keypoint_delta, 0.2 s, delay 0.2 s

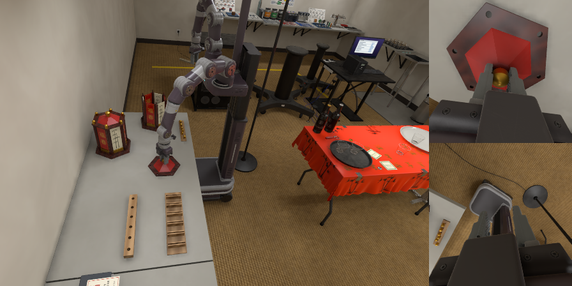R -71 770 1964, 0 100 0, 57 0 82, 40. L -176 1058 1072, -1 100 0, -75 -1 66, 27. Base. Camera 1105, 8 63 77, 99 -13 0

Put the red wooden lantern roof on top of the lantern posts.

R500500500 L499482502521500481481500517 B500500500
